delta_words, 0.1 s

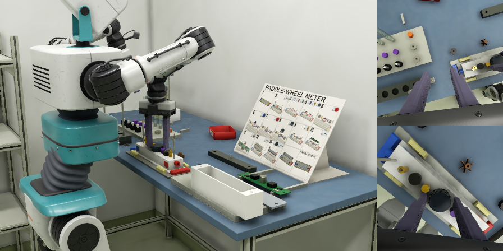R -117 480 1639, 0 100 0, 91 0 -41, 56. L -222 300 1832, 30 94 13, 40 0 -92, 44. Base. Camera 550, 0 24 97, 100 1 0

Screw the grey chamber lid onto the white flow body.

R right 0 ccw 13 open 5 L right 0
